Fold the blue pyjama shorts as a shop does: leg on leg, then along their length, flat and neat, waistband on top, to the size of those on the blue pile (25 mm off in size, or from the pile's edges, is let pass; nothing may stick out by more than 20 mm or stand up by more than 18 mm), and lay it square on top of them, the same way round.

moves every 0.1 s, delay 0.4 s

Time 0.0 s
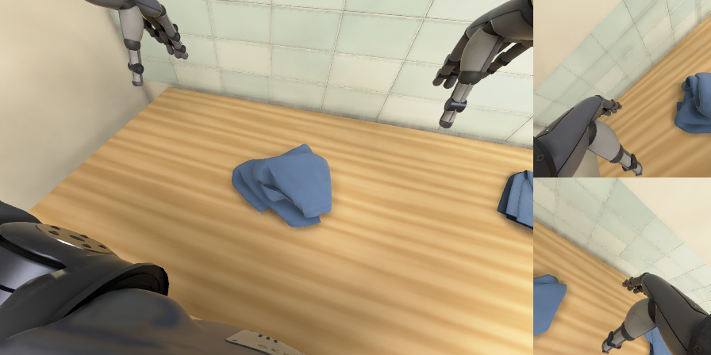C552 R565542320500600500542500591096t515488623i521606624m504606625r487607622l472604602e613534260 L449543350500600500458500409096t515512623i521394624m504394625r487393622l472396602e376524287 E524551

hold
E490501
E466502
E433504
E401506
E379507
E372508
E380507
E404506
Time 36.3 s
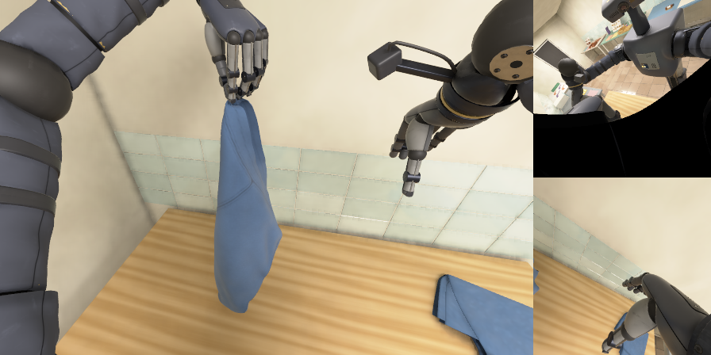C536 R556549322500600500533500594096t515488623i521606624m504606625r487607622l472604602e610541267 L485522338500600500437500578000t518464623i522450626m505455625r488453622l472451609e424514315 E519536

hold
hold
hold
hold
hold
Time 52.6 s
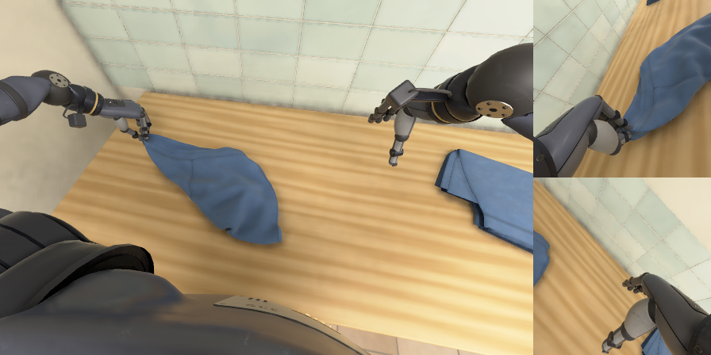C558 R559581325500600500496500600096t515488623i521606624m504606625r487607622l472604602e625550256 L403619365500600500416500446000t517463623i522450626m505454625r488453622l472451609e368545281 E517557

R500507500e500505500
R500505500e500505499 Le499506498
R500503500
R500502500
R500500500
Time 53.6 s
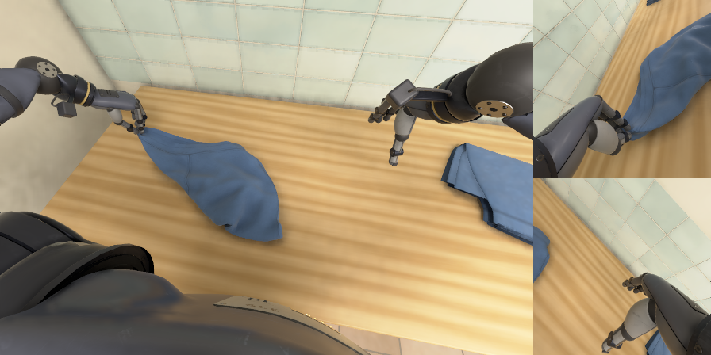C558 R559581325500600500496500600096t515488623i521606624m504606625r487607622l472604602e625550256 L403613364500600500416500446000t517463623i522450626m505454625r488453622l472451609e367553278 E517557

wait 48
R498500500t500501500i500499500m500499500r500499500
R491501503500498500500t500509501i500491501m500491500r500491500l500493504
R482503508501497500500t500511501i500487501m500488500r500488500l500491505
R472505514501496500500t500515501i500486501m500488500r500488500l501491504
R464507517500495500500t500513500i500488500m500488500r500488500l501490504
R461508518500494500500t500513500i500488500m500488500r500488500l500492503
R461509517500494500500t500506500i500490500m500488500r500488500l500490502
R462510517500494500500t500506500i500495500m500495500r500495500l500494500
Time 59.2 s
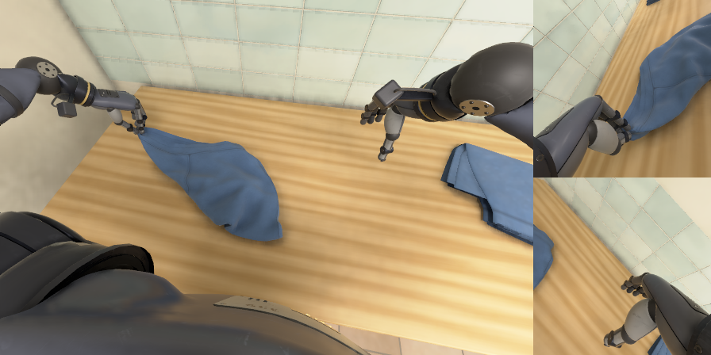C558 R553582328500600500493500600083t515497624i521595625m504597625r488597622l472597606e623550259 L403613365500600500416500446000t517463623i522450626m505454625r488453622l472451609e367553278 E517557

R462512517501494500500t500499500i500500499r500496500l500496500
R463512517501495501500t500510499i500496499m500499499l500498500
R463513517501495501500t500502500i500499500m500497500l500498500
R464514516501494500500t500509499i500495500
R464514516500494500500t500498500i500501500
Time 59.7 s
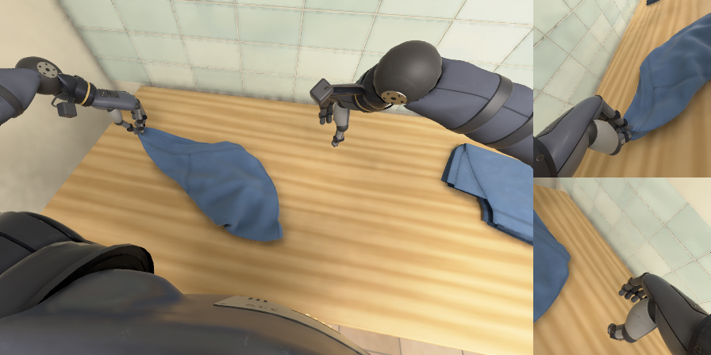C558 R532587337501600500481501598055t515511624i521580626m504582625r488582622l473584609e609553276 L403613364500600500416500446000t517463623i522450626m505454625r488453622l472451609e367553278 E517557

R464514516500495500500i500501500
R465515516501495501500
R466517516501496501500
R466519516501496500500
R467521516501496500500
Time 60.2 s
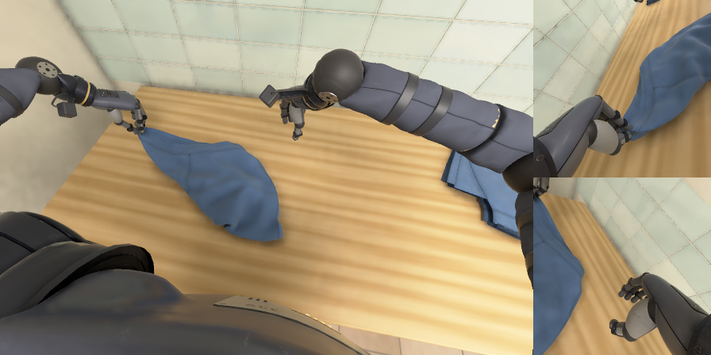C558 R513594346500600500472500596046t515518624i521577625m504579625r488580622l473582609e593556288 L403613364500600500416500446000t517463623i522450626m505454625r488453622l472451609e367553278 E517557

R467522516500496500500
R467523516500496500500e466503507
R469524515501497501500e466503506
R476519512501498501500
R483514508501498500500
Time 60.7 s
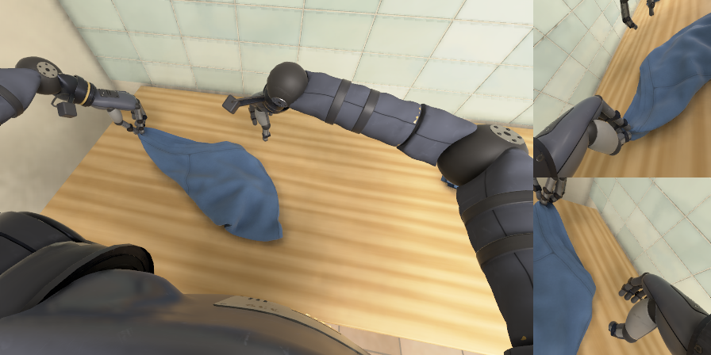C558 R494604355500600500464500593050t515514624i521579625m504579625r488580622l473582609e575560295 L403613364500600500416500446000t517463623i522450626m505454625r488453622l472451609e367553278 E517557

R492507504
hold
hold
hold
R500500500
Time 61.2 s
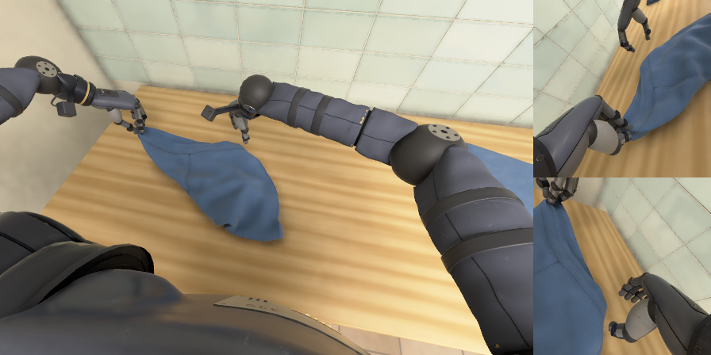C558 R478615363500600500458500591050t515514624i521579625m504579625r488580622l473582609e558562298 L403613364500600500416500446000t517463623i522450626m505454625r488453622l472451609e367553277 E517557

hold
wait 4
R499504502t500505500i500495500m500495500r500495500l500495500
R498508504
R496513504i500495500m500495500r500495500l500495500
R495517505t500503500i500499500m500499500r500497500
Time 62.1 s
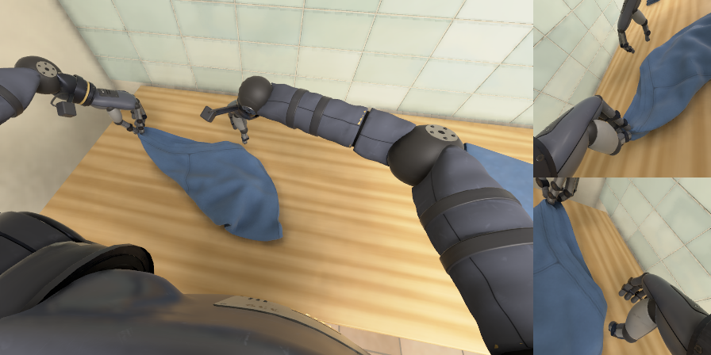C558 R478615363500600501458500591050t515514624i521579625m504579625r488580622l473582609e557562298 L403613364500600500416500446000t517463623i522450626m505454625r488453622l472451609e367553278 E517557

R496519505500500501500t501513498i500494499m500497499
R497519503t500502500i500499500m500499500
R499520501t501510498i500493499m500496499
R500519501t499494501i500502500m500501500
R500515500i500502500
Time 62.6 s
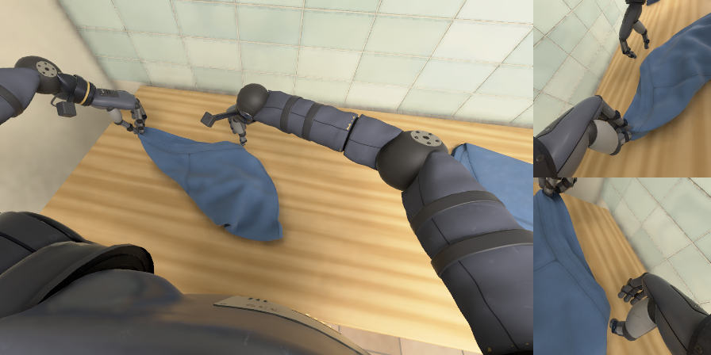C558 R477621365500600500458500591040t515519624i521574625m504574625r488575622l472576609e554565297 L403613364500600500416500446000t517463623i522450626m505454625r488453622l472451609e367553278 E517557

R500510500i500504501m500502501
R500505500
R500502499
hold
hold
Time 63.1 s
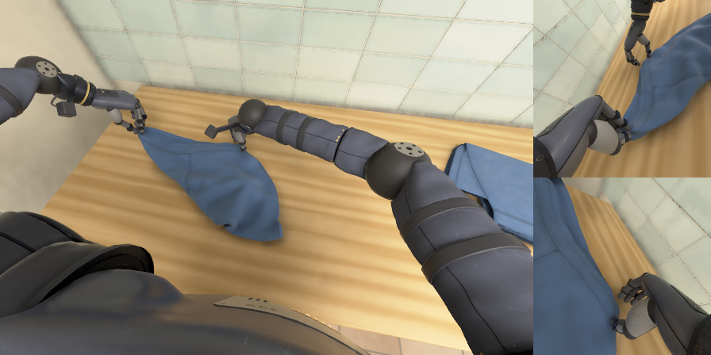C558 R476631366499600500458500591034t515523624i521571625m504573625r488574622l472576609e551570296 L403613364500600500416500446000t517463623i522450626m505454625r488453622l472451609e367553278 E517557

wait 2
R501502500t500499501
R501503500
R500504500
R500503500t500499500
R501504500
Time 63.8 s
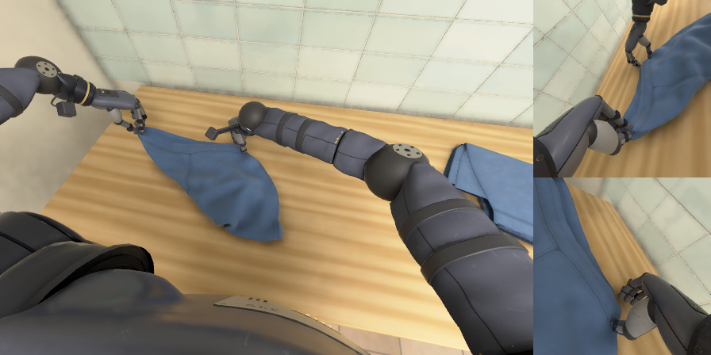C558 R476633366499600500458499591038t515521624i521573625m504573626r488574622l472576609e550571296 L403613364500600500416500446000t517463623i522450626m505454625r488453622l472451609e367553278 E517557

R501505500
R500500500
hold
hold
hold
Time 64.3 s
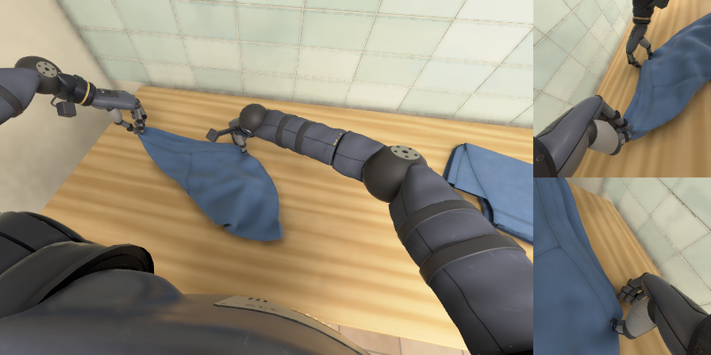C558 R476634366499600500458499591038t515520625i521573625m504573626r488574622l472576609e550571296 L403613365500600500416500446000t517463623i522450626m505454625r488453622l472451609e367553278 E517557

hold
hold
Rt501500500i500499500m500499500r500499500l500499500
Rt500505500i500495500m500495500r500495500l500495500
Rm500495500r500495500
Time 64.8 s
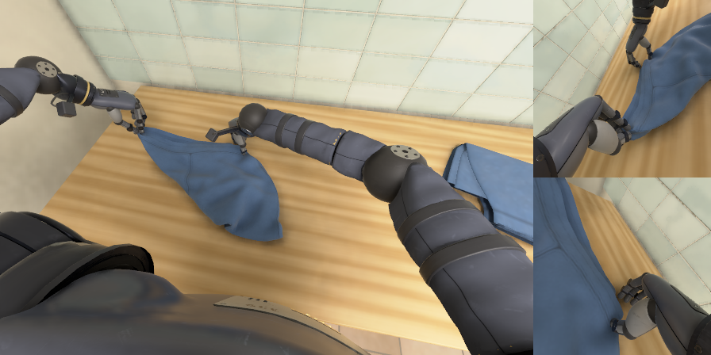C558 R476634366499600500458500591038t515520625i521573625m504573626r488574622l472576609e550571296 L403613364500600500416500446000t517463623i522450626m505454625r488453622l472451609e367553278 E517557

Rt500505500i500495500m500495500r500495500l500495500
Rt500505500i500495500m500494500r500495500l500495500
Rt500505500i500495500m500495500r500495500l500495500
R501502500t500505500i500495500m500494500r500495500l500495500
Rt500506500i500494500m500494500r500495500l500495500
R500503500t500506500i500494500m500494500r500495500l500495500
R500503501t500506500i500494500m500494500r500495500l500495500
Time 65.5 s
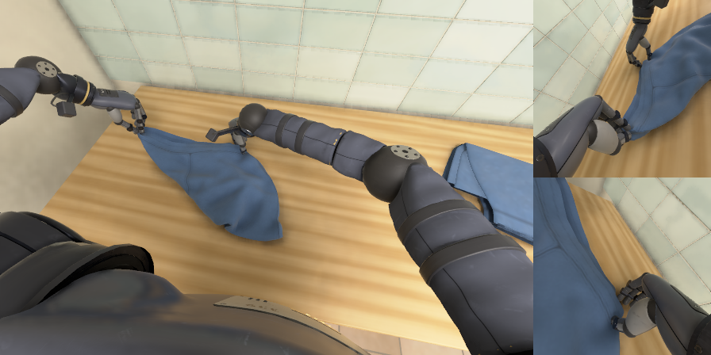C558 R476634366499600500458500591027t515525625i521567625m504567626r488567622l472570609e550571296 L403613364500600500416500446000t517463623i522450626m505454625r488453622l472451609e367553278 E517557

Rt500507500i500494500m500494500r500495500l500495500
Rt500508499i500494499m500494499r500495500l500495500
R500504501t500504499i500493499m500494499r500494500l501495500
Ri500494500m500494500r500494500l501494500
Ri500495500m500495500r500494500l500494500
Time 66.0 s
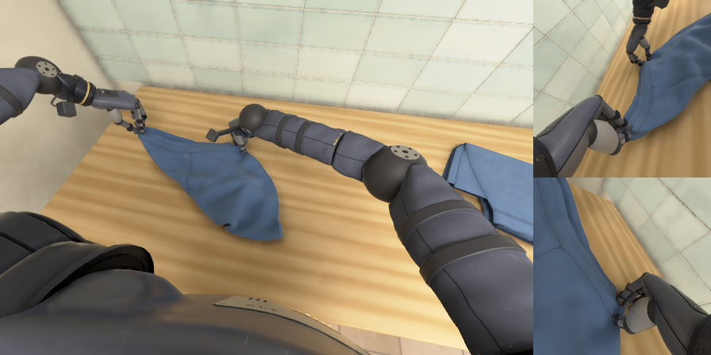C558 R476634366499600500458500591014t515530625i521559626m504558626r488560622l472562609e550571296 L403612365500600500416500446000t517463623i522450626m505454625r488453622l472451609e367553278 E517557

Ri500494499m500494499r500494500l500495500
R501504500t501512497i499494498m500496498l500495500
Rt503526491i499488495m501492496
Rt505538482i498482491m501489493
R500504501t505539481i498479490m501488493
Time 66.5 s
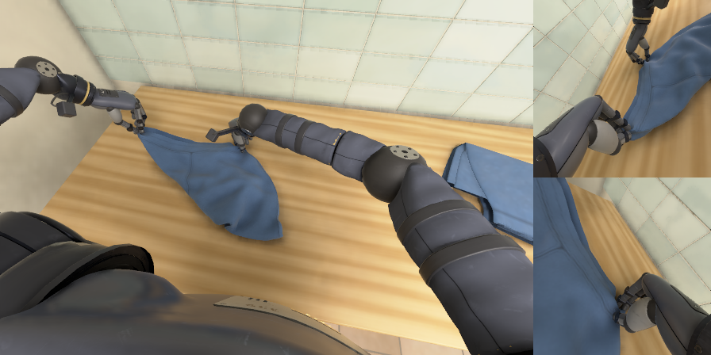C558 R476634366499600500458500591005t515532625i521552626m504552626r488552622l473555609e550571296 L403613365500600500416500446000t517463623i522450626m505454625r488453622l472451609e367553278 E517557

hold
Ri498478489
Rt505536481i498477489m500487493
Rm500487493
Rt505536481
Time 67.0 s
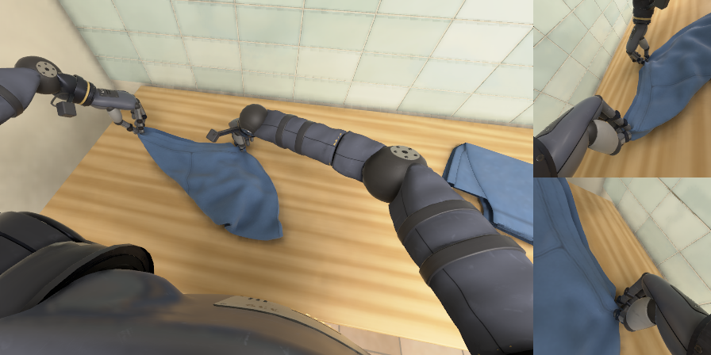C558 R476634366499600500458500591000t515537624i521551626m503550626r488547622l472549609e550571296 L403613365500600500416500446000t517463623i522450626m505454625r488453622l472451609e367553278 E517557

hold
Rt505537480i497476488m502487493
hold
hold
R500504500
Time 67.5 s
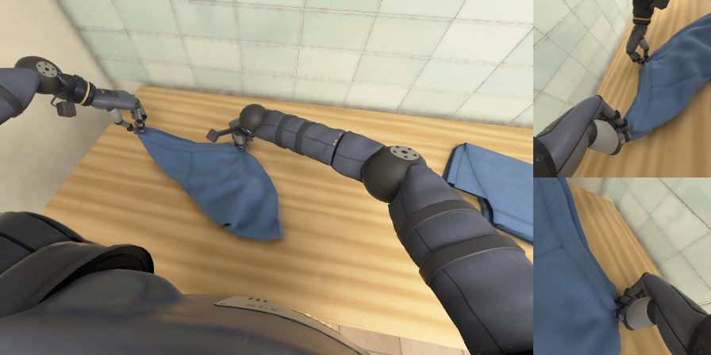C558 R476634366499600500458499591000t516538624i522551626m503549626r488547622l472549609e550571296 L403613365500600500416500446000t517463623i522450626m505454625r488453622l472451609e367553278 E517557

R500503500
R500499500
R501495499
R501489499
R501484498500501500500
R502483497500502500500
R503483497500502500500
R505484497500503499500
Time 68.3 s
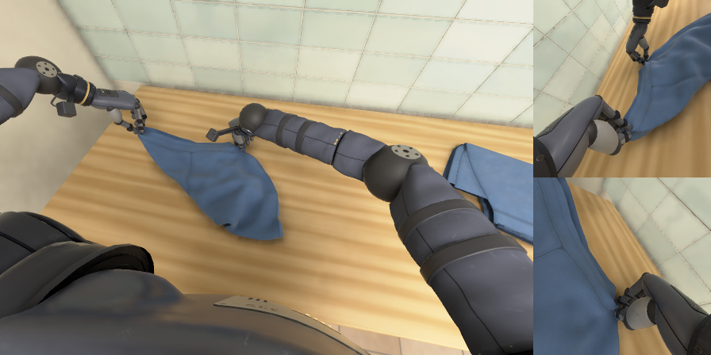C558 R476634366499600500458500591000t516538624i521551626m503548626r488547622l472549609e550571296 L403613364500600500416500446000t517463623i522450626m505454625r488453622l472451609e367553278 E517557

R505484496500503500500
R505483495499503500500
R507484495499503500500
R507484495500503500500
R507486495500502499500
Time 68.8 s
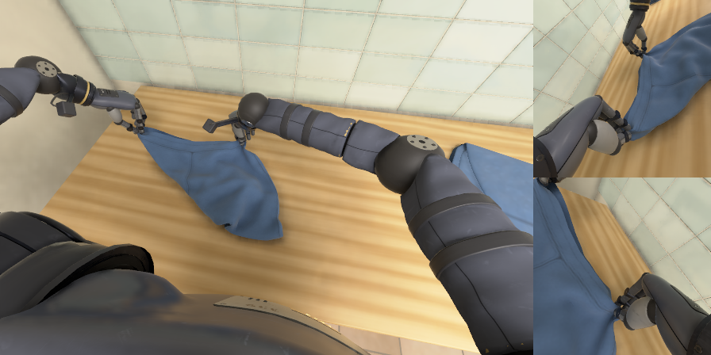C558 R478625364500600500462500592000t516538624i521551626m503548626r488547622l472549609e554566297 L403613364500600500416500446000t517463623i522450626m505454625r488453622l472451609e367553278 E517557

R506489495500502499500
R504492496
R503496498
hold
hold
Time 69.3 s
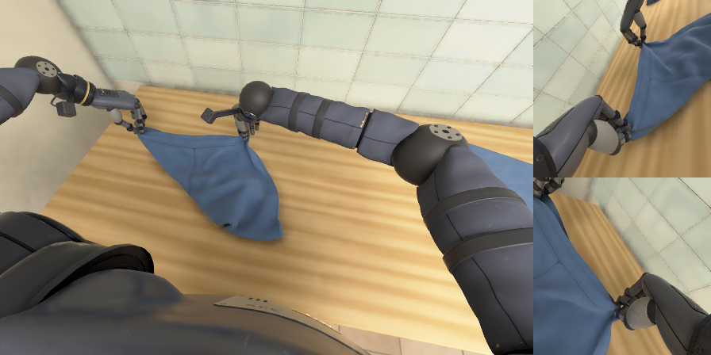C558 R481617362500600500467500594000t515539624i521551626m503548626r488547622l472549609e559561298 L403613364500600500416500446000t517463623i522450626m505454625r488453622l472451609e367553278 E517557

R501498500 L500499500
R503492498500501500500 L502492499
R506484497500502500500 L505484498500499500500
R510474495500503500500 L508475497500498500500
R512467494499504500500e512486500 L510468496500498500500
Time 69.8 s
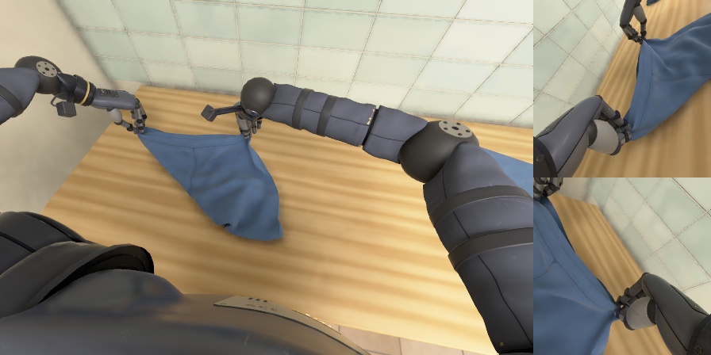C558 R482614361500600500468500595000t515539624i521551626m503548626r488547622l472549609e561560298 L403613364500600500416500446000t517463623i522450626m505454625r488453622l472451609e367553277 E517557

R514464494499504500500 L511465496500498500500
R514464494500503500500e515474499 L511466497500497500500
R514464495500504500500e514469499 L511466497
R514465495500504500500e511473497 L512466496500498500500
R514465496500504500500 L512466496500497500500
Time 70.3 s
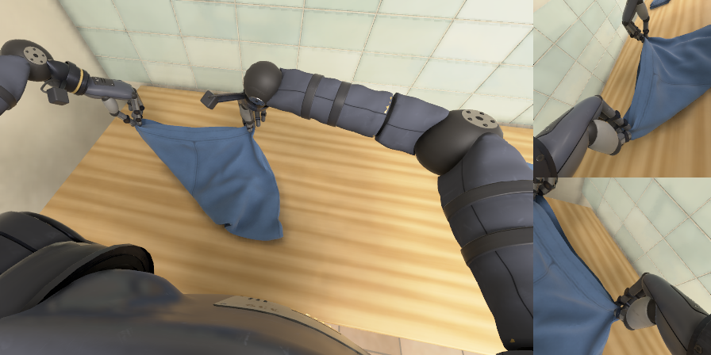C558 R486603359500600500472500596000t515539624i521551626m503548626r488547622l472549609e565555298 L406602363500600500417500444000t517463623i522450626m505454625r488453622l472451609e367556276 E517557

R515466496499504500500 L512466496
R515465496500503500500 L512466497500498500500
R515467495501503500500 L512467497500497499500
R516466496502504500500 L513466498501497499500
R516466498502504500500 L514466499502497499500
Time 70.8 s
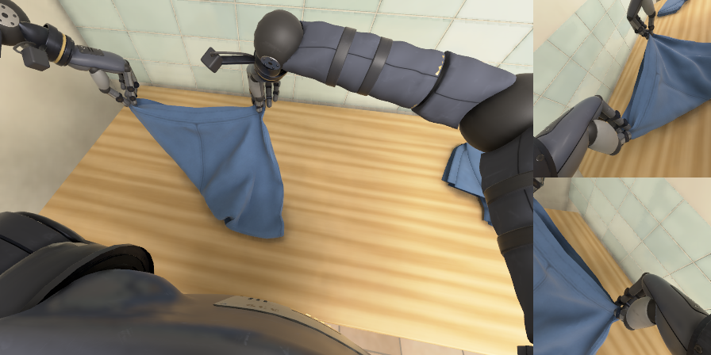C558 R493583356500600500479500598000t515539624i521551626m503548626r488547622l472549609e572541297 L413583361500600501420500440000t517463623i522450626m505454625r488453622l472451609e367554277 E517557

R517466499502504500500 L514467501502497498500
R517467500502504500500 L515467503502497498500
R517467501502504500500 L516467505501497498500
R518468502502504500500 L516467506502497498500
R519467504503504500500 L517467508502497498500
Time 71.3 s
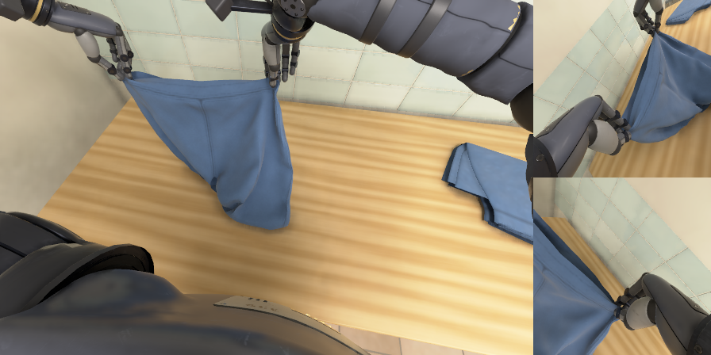C558 R502564354499600503486497599000t515539624i521551626m503548626r488547622l472549609e578531294 L420565360501600502423502436000t517463623i522450626m505454625r488453622l472451609e368545279 E517557

R519467504503504500500 L517467509502497498500
R519468505502504499500 L518467510502497498500e511471508
R519468506502504499500 L519468512502496498500e513472510
R519468507503504500500 L519468513502496498500
R520469507503504500500e502489494 L520468513502497498500
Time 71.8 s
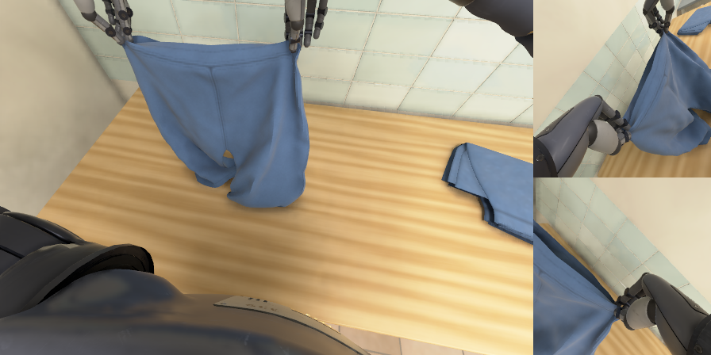C558 R511546355499600507494493600000t515539624i521551626m503548626r488547622l472549609e582522290 L429546363505600505427507432000t516463623i522450626m505454625r488453622l472451609e371529282 E517557

R521468508502504500500e500490495 L521468514502497498500
R521468509502504500500 L521468515502497498500
R520469509503504500500 L521468516502497498500
R519471509503504500500 L520469516502497498500
R516476507502503500500 L517474513502497499500
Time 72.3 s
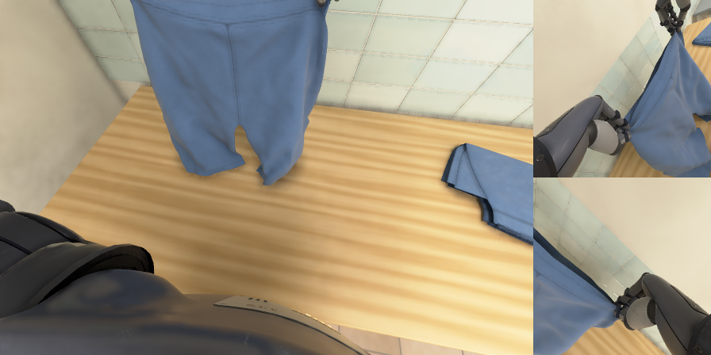C558 R521529358501599512502488599000t515539624i521551626m503548626r488547622l472549609e584514286 L440529369508599509432512428000t516463623i522450626m505454625r488453622l472451609e379514287 E517557

R512483505502502500500 L512482509502498499500
R506490502 L506491505
L501497502
hold
hold
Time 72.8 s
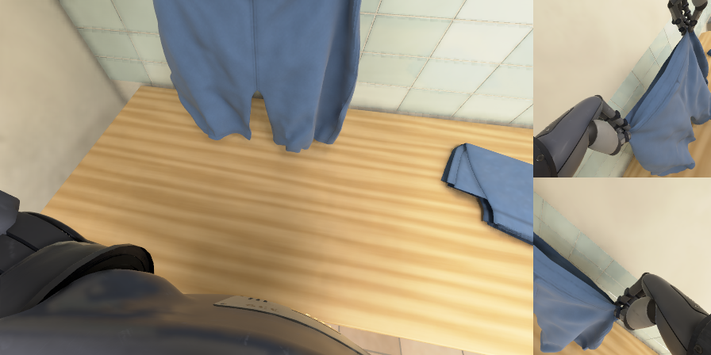C558 R532513364501599516509484598000t515539624i521551626m503548626r488547622l472549609e582508284 L451513378510599512437516424000t516463623i522450626m505454625r488453622l472451609e391500293 E517557

hold
E500496
L500499499 E500479
E500455
E500439
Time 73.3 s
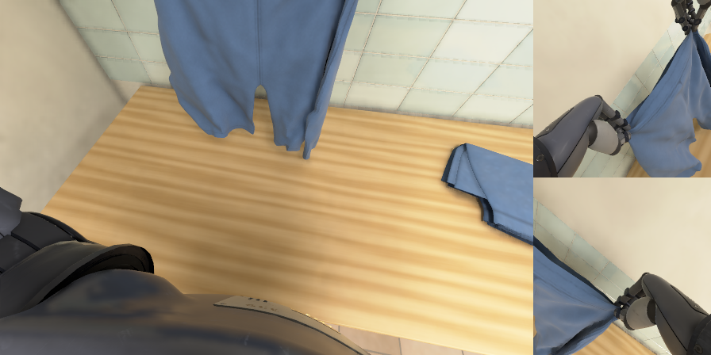C558 R533511364501599517509483598000t515539624i521551626m503548626r488547622l472549609e582507283 L453511379511598513437517424000t516463623i522450626m505454625r488453622l472451609e393499293 E517557

E500443
hold
hold
hold
hold
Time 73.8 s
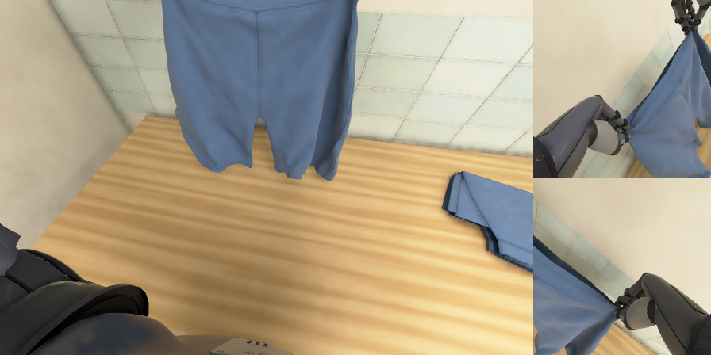C549 R534514362501599517510483598000t515539624i521551626m503548626r488547622l472549609e582510280 L453514377511598513437517424000t516463623i522450626m505454625r488453622l472451609e393502291 E517549

hold
hold
hold
hold
hold
